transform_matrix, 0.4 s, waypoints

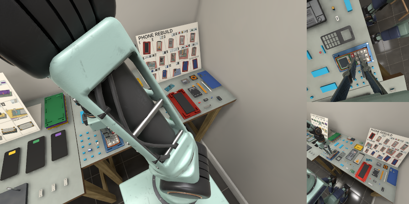R 340 158 61, 0 0 -100, -100 10 0, 15. Base. Camera -12 101 660, 55 -28 -78, -45 -89 0
matrix: -0.096 -0.995 0.003 0.340 -0.995 0.096 -0.002 0.158 0.001 -0.003 -1.000 0.061; gripper: 0.015
base: 0.000 0.000 0.000

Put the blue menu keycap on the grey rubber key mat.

matrix: -0.528 -0.849 0.002 0.337 -0.849 0.528 -0.003 0.185 0.002 -0.004 -1.000 0.060; gripper: 0.014
